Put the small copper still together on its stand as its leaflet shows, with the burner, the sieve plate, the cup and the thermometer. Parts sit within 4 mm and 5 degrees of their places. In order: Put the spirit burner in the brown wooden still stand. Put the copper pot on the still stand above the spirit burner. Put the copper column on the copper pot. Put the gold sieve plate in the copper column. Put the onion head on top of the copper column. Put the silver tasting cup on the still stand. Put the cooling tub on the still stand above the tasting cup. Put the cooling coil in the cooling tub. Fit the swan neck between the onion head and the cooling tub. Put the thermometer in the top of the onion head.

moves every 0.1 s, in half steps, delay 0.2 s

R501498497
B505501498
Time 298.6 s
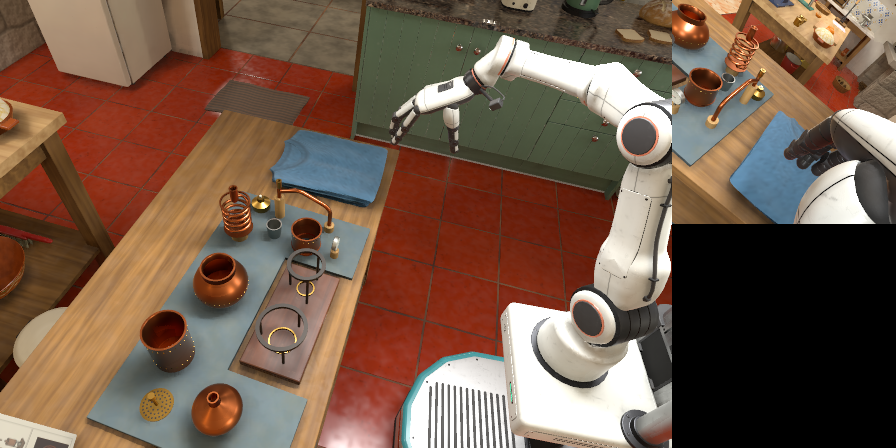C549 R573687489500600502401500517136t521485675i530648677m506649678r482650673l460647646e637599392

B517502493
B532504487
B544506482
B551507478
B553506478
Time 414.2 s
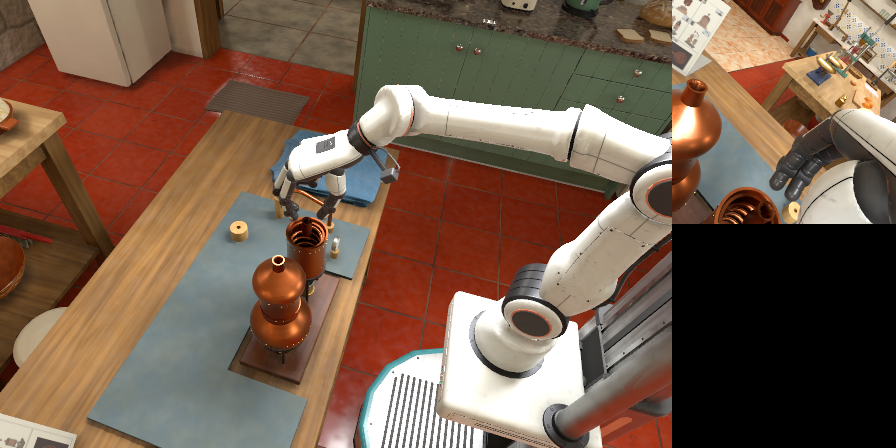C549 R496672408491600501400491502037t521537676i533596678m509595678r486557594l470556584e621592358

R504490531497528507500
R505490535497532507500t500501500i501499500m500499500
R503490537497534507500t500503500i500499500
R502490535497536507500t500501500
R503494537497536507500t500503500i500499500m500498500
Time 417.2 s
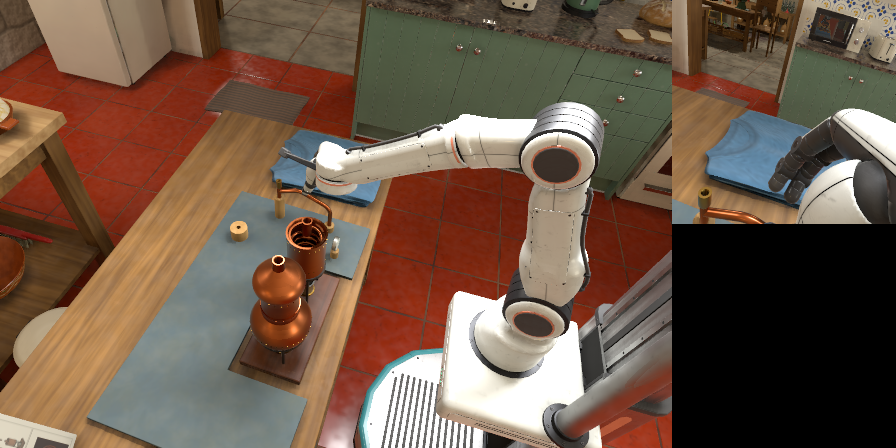C549 R497705465471593522534488593033t521539677i533594678m509593678r486557594l470556584e588596376

R502498499
hold
R502500499
R502506499
R502514499
R500524500
R502532499
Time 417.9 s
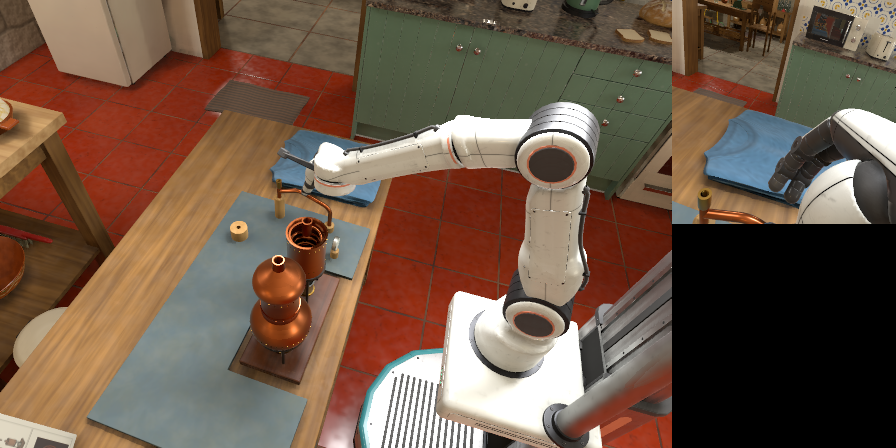C549 R497706466471593523535488593033t521539677i533594678m509593678r486557594l470556584e587597377

R503536498500502500500
R502532496
R502524499
R503516501
hold
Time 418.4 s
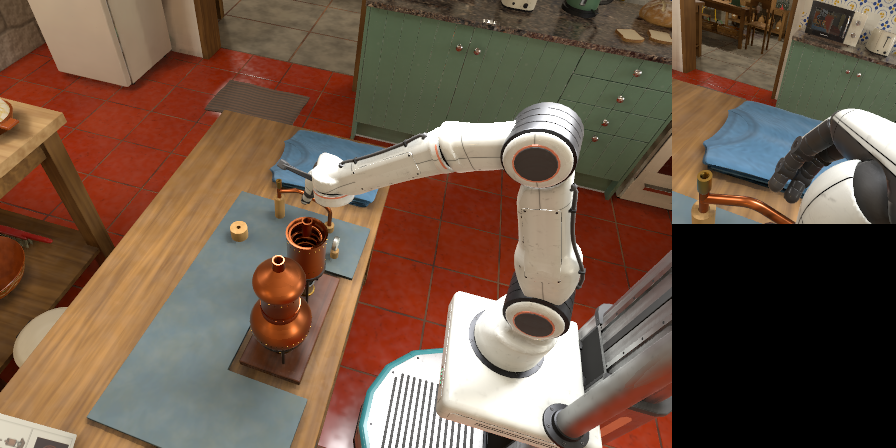C549 R497715465471593523536488593033t521539677i533594678m509593678r486557594l470556584e582599379

hold
R502498499
hold
Rt500504499i500496499m500498500
Rt500507499i500494499m500495500
Ri500494500
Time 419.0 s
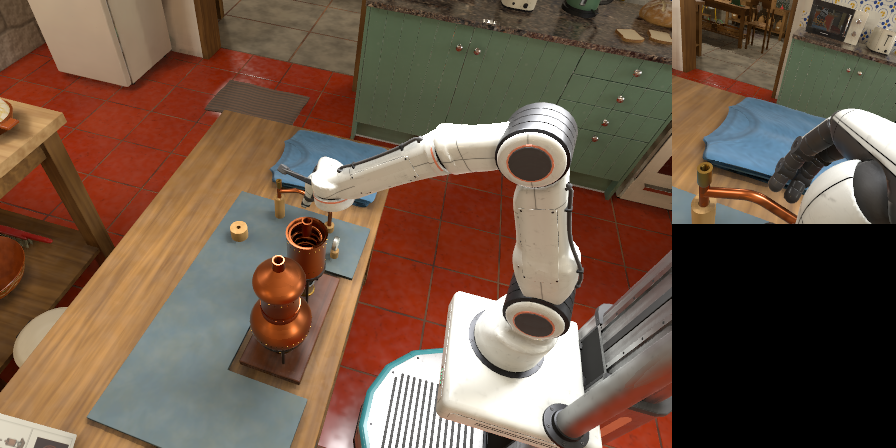C549 R497717465471593523536488593033t521539677i533594678m509593678r486557594l470556584e581599379

Rt500504500i500496500m500495500
Rt500503500i500496500m500495500
Ri500495500m500495500
Rt500503500m500495500
Rt500503500i500495500m500495500
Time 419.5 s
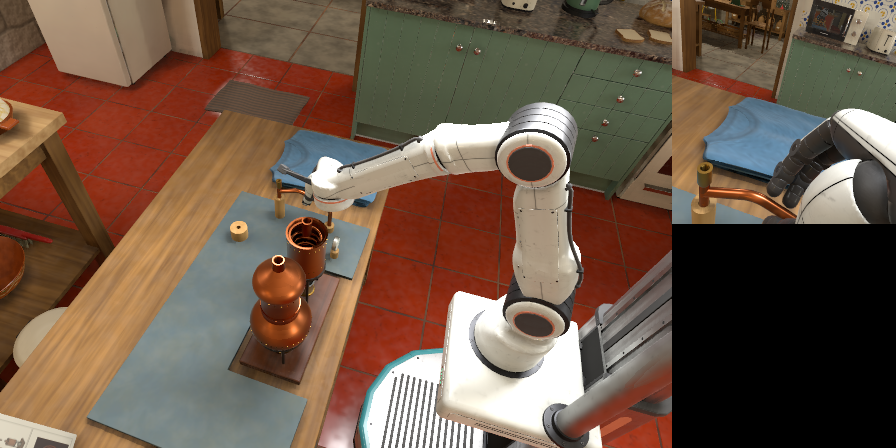C549 R497717465471593523536488593017t521547676i533586678m509585678r486557594l470556584e581599379

Rt500503500i500495500m500495500
Rt500504500i500495500m500495500
Rt500499500i500495500m500501500
Rt500503499i500499499m500499499
Rt501510497i499497498m500496498r500501497l500500498
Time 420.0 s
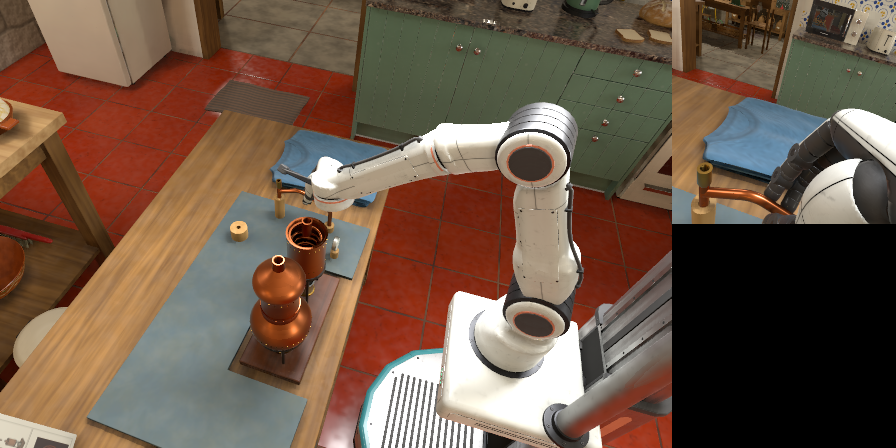C549 R497717465471593523536488593009t521549677i534579679m509579679r486557594l470556584e581599379

Rt501516495i498495497m500493497r500500496l501500496
Ri498493498r500500496
R502496499t501514496m499493497r500500496l501501496
R502492499r500501496l501501496
R502484499r500501496
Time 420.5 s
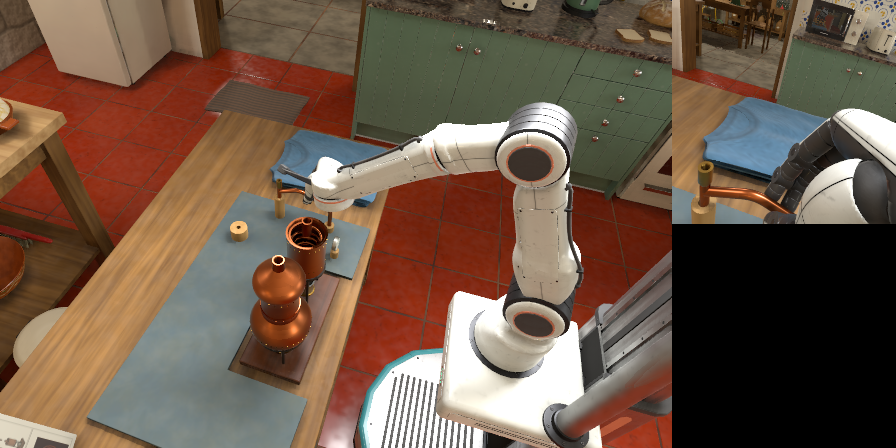C549 R497717465471593523536488593007t522551676i533579678m509579678r486557590l470556581e581599379

R501472497r500501496l500501497
R499454496r500501496l500501497
R498438497
R500430500i499493497r500501496l500501497
R503434501
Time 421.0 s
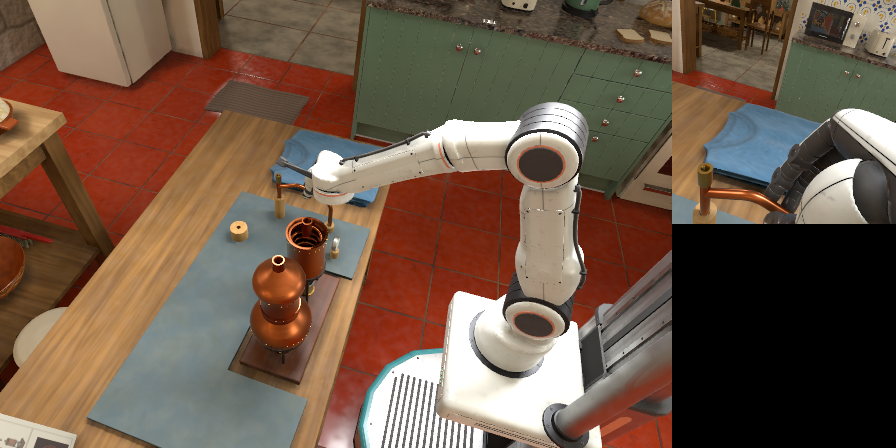C549 R497710465471593523536488593007t521551676i533579678m508579678r486558583l470558575e584598378

R503446501
R503466501r499502499l500501499
R503484501
hold
hold
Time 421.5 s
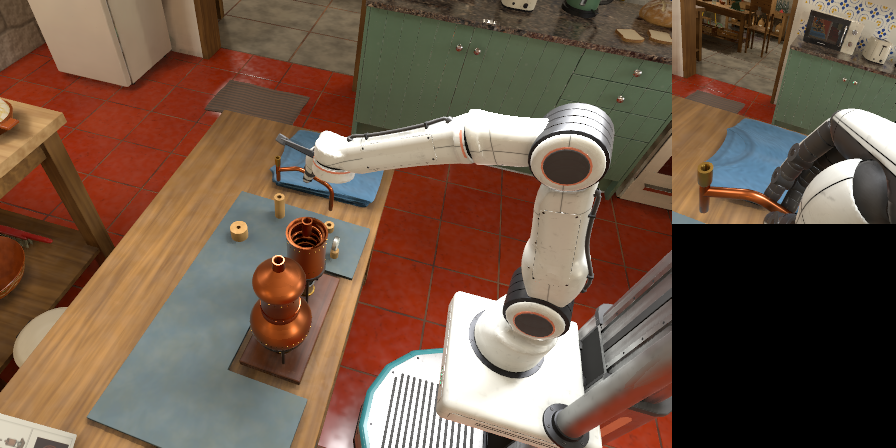C549 R497696465471593523536488593007t521551676i533579678m508579678r486559580l469559572e591595374

R500494493500496500500
R500488486500490500500
R502478474500484500500
R503468464500476500500
R501460456500470500500
R503456447500466500500
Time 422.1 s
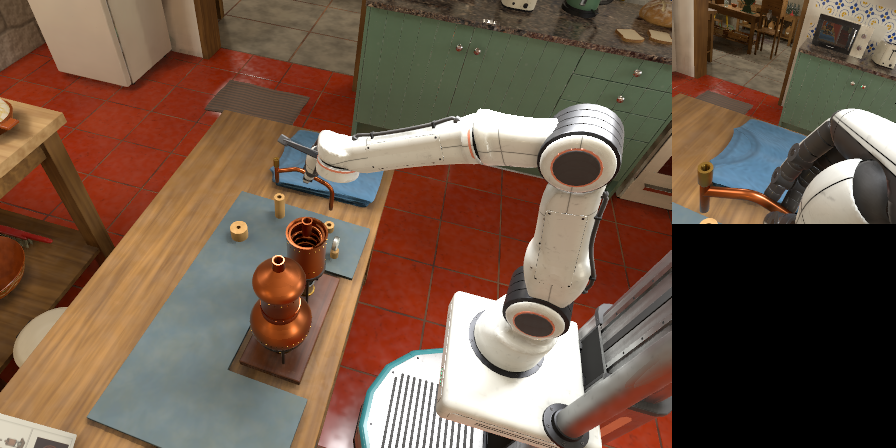C549 R496694462470593521529488595007t521551676i533579678m508579678r486560580l469560572e595594372

R501452441498464501500
R499448441498464501500
R497450442498464501500
R496454445498464501500
R495454446497464499500
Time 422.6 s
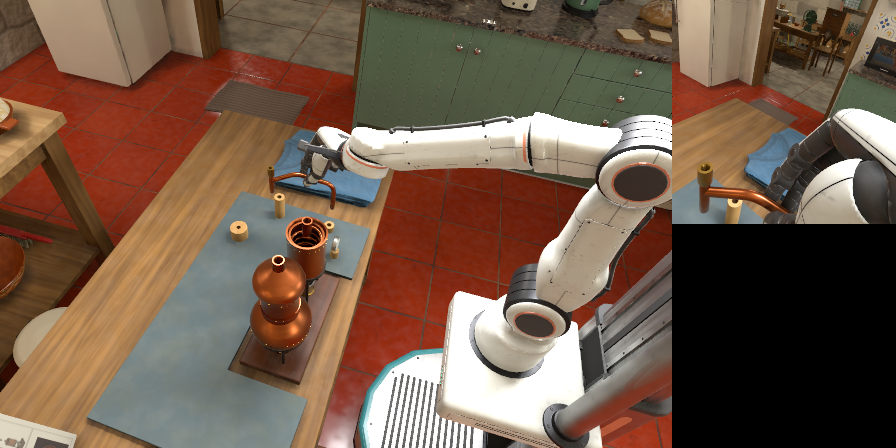C549 R495682447465593511498488599007t521551676i533579678m508579678r486560580l469560572e612592363

R495454446497462499500
R493454447498462501500
R494456448498464501500
R495456446498464501500
R495456443497462499500
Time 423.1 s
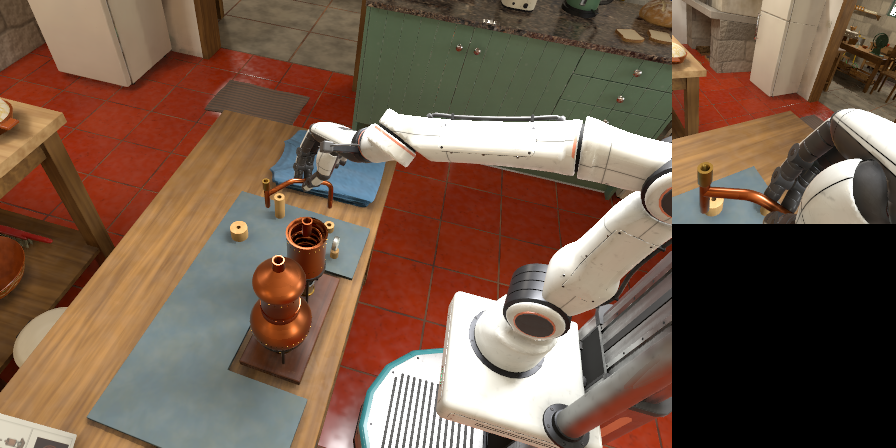C549 R494670431464593498465488593007t521551676i533579678m508579678r486560580l469560572e625593357

R496456445496462501500
R495452446497464502500
R496450447497464502500
R496448445497462499500
R496450447497462499500
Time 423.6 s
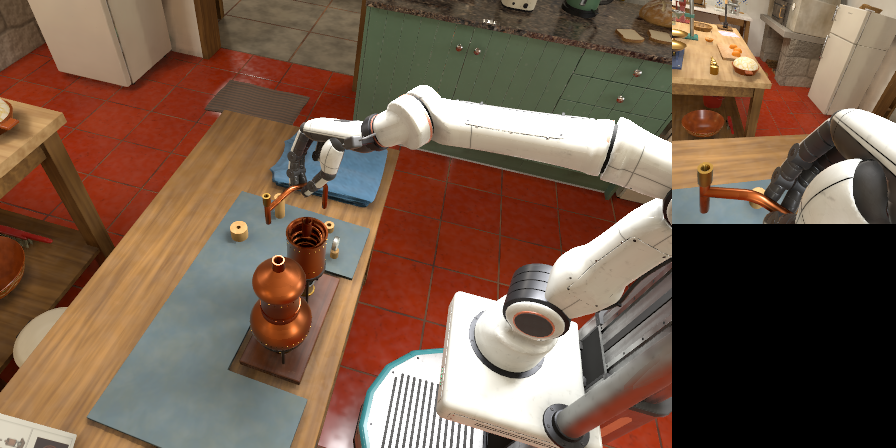C549 R492659414467593487436488576007t521551676i533579678m508579678r486560580l469560572e631594353

R494454448496462501500
R493454447496462501500
R494456448496466501500
R495478457496474501500
R495504472497482499500
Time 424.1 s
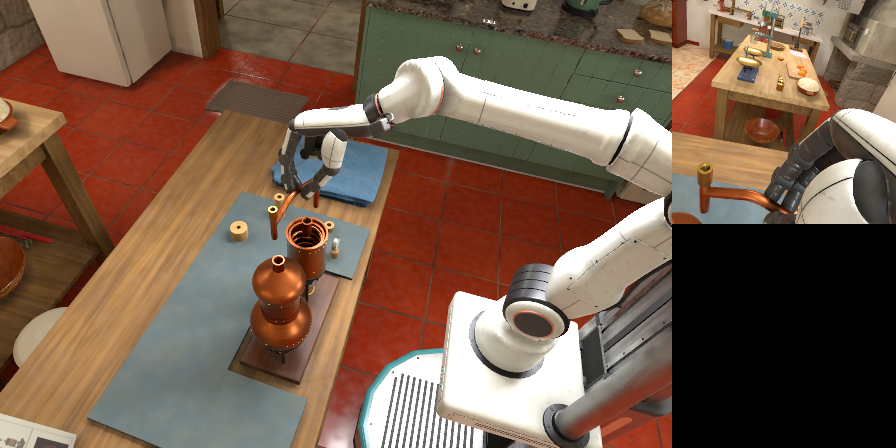C549 R491646399474593476414489549007t521551676i533579678m508579678r486560580l469560572e631594353

R497518485497490499500
R499518496
R502510499
R502502499498500501500
hold
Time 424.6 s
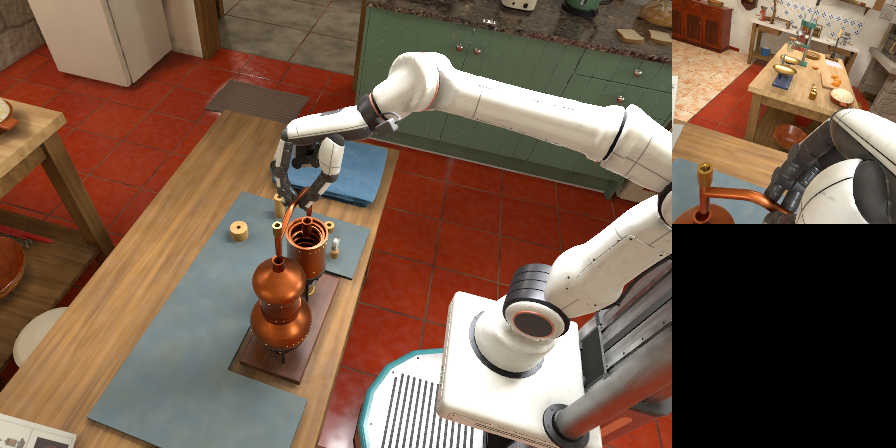C549 R490646391478593471407489536007t521551676i533579678m508579678r486560580l469560572e629594354

R501498502
hold
hold
R498508501500498500500
R497518499
R500528500497498499500
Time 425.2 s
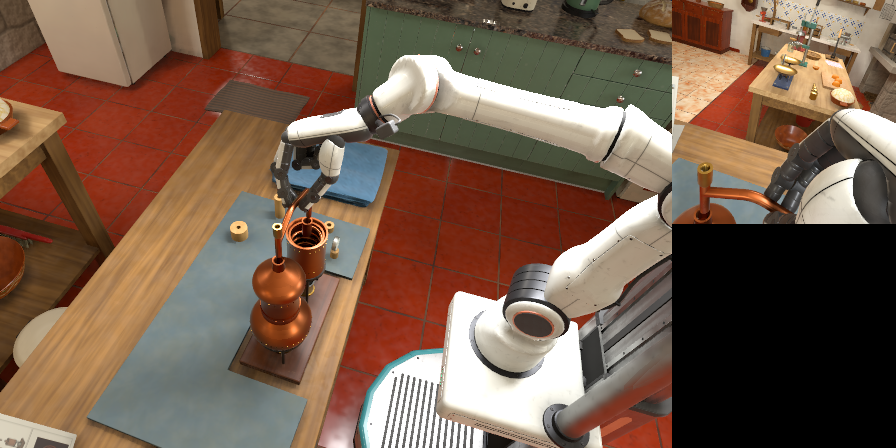C549 R491646391478593471407489536007t521551676i533579678m508579678r486560580l469560572e629594354

R502532499
R501530502500500500500
R500518500
R501508502
hold
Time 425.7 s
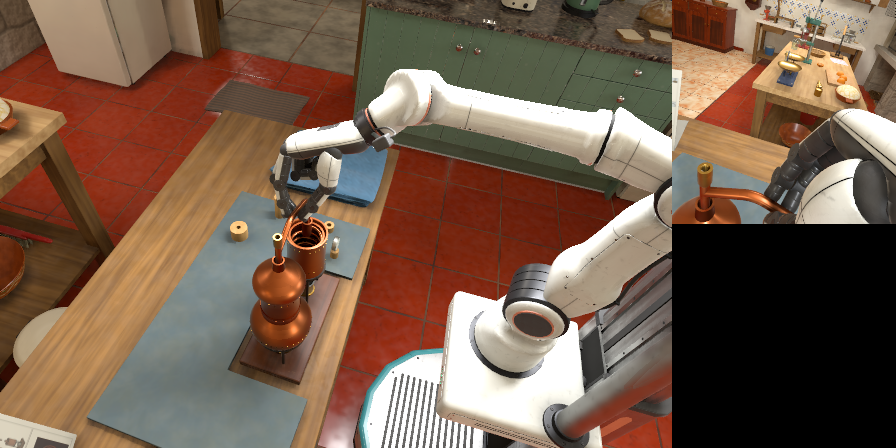C549 R490654391479593470407490535007t521551676i533579678m508579678r486560580l469560572e628593355

hold
hold
R502500499t501507498i499497499m500496498
Rt499500500i500499500m500499500
Rt500499500i500501500m500501500
Rt500499500i500502500m500502500
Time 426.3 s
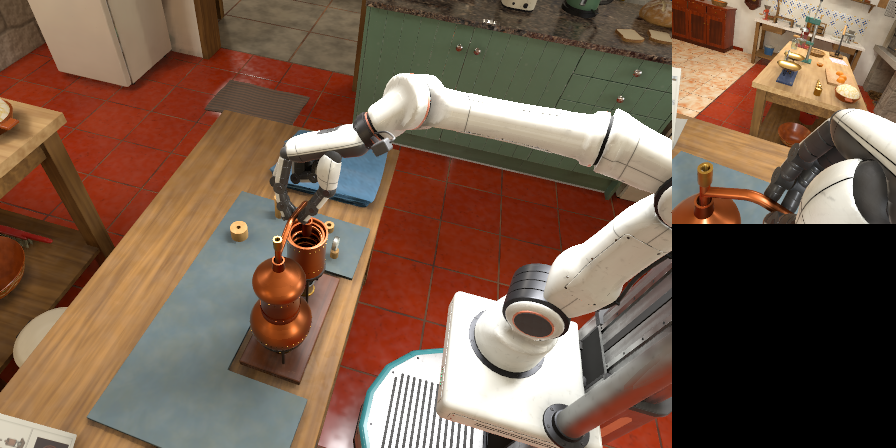C549 R490655391479593470407490535007t521550676i533579678m509579678r486560580l469560572e628593355

Rt500498500i500503500m500503500
Rt500498500i500503500m500503500
Rt500493500i500509500m500509500r500500504l501497503
Rt500495500r500498505l500498504
Rr501496506l501497508
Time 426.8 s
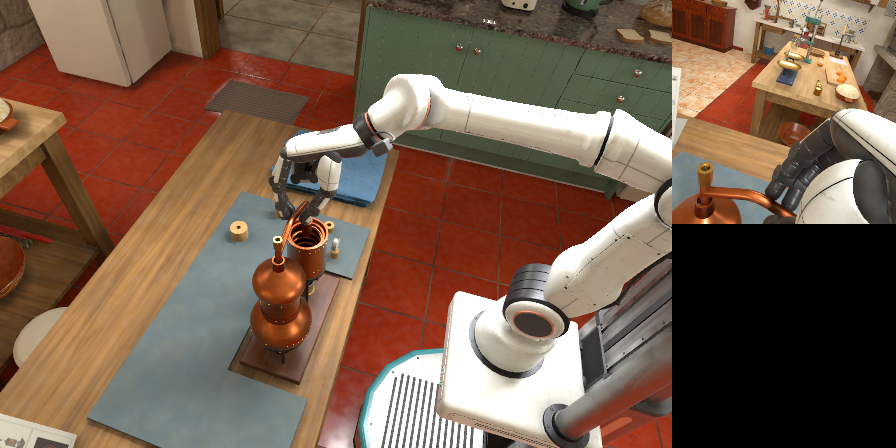C549 R490655391479593470407490535014t521547677i533582678m509583678r486560580l469560572e628593355

Rr500498508l500499505
R501496502i500501500m500501500
R501488502i500501500r500501505l501500502
R501476502t500497500i500503500m500503500r500500503l501500502
R499464503r500500503l501500502
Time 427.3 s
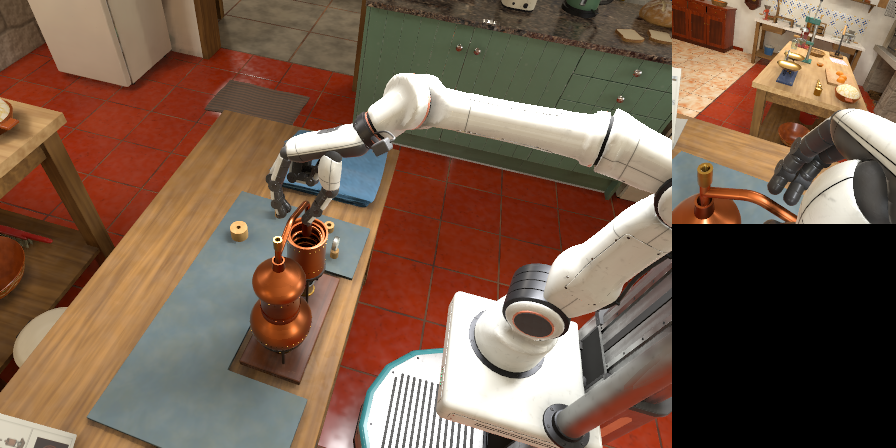C549 R490654391479593470407490535026t521542677i533590678m509590678r486557590l469556580e628593355

R499464503t500497500i500503500m500503500l500500503
R500472500
R499484498
R499492498l501499501
hold
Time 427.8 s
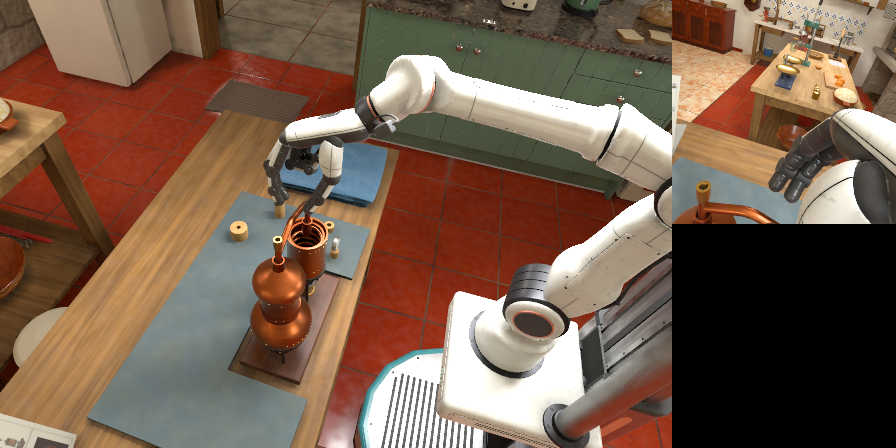C549 R490647391478593470407490535033t521539677i533594678m509594678r486557594l469556584e628593355

R503500501
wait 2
R506500508502500499500
R512504518505500497500
R520508537509500496500
R529512553513500494500
